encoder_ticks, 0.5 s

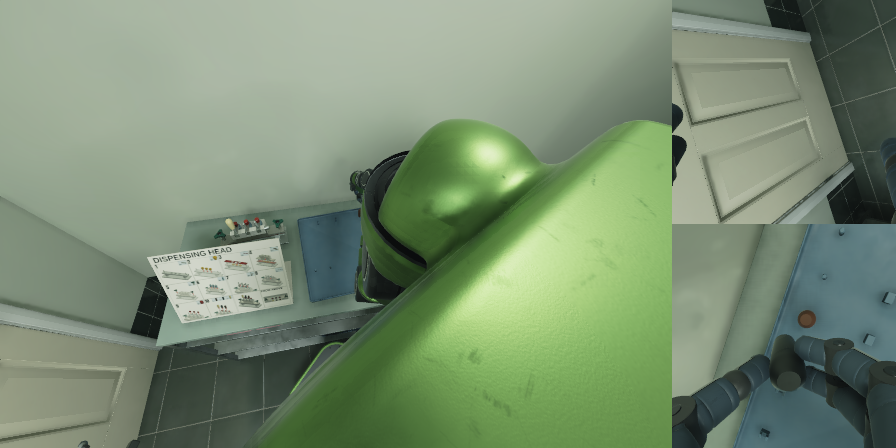R joints 57 8 100 27 -63 132, 412 -656 175, 13 -26 -96, -95 24 -20, 15, tips 0 -16 145, 12 15 146, -12 16 146. L joints 36 -13 113 2 -96 -20, 427 421 110, 68 18 -71, -68 -18 -71, 126, tips 0 75 145, 12 -74 147, -12 -74 147. Torso joints 744. Base. Head -52 55. Camera 77 -58 919, 35 -45 -82, -79 -61 0
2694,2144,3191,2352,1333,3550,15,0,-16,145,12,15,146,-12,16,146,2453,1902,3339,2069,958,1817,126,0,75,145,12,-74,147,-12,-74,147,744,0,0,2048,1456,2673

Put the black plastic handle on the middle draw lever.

2568,2123,3287,2326,1267,3620,0,0,-11,143,12,11,145,-12,12,145,2454,1902,3339,2069,958,1817,126,0,75,145,12,-74,147,-12,-74,147,744,0,0,2048,1457,2673
